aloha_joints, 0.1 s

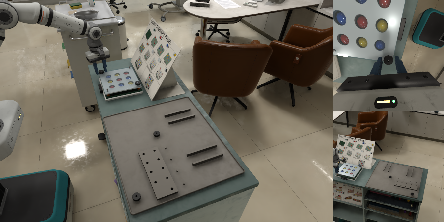R joints -25 35 86 0 59 93, 601 257 71, 1 0 -100, -93 -38 0, 36. Torso joints 455. Base. Camera 691 -918 781, 18 73 -66, 97 -22 1
[-0.444, 0.612, 1.495, -0.002, 1.030, 1.629, 0.33, 0.455, 0.000, 0.000, 0.000]

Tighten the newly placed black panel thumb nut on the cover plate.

[-0.444, 0.613, 1.494, 0.001, 1.030, 1.174, 0.33, 0.455, 0.000, 0.000, 0.000]
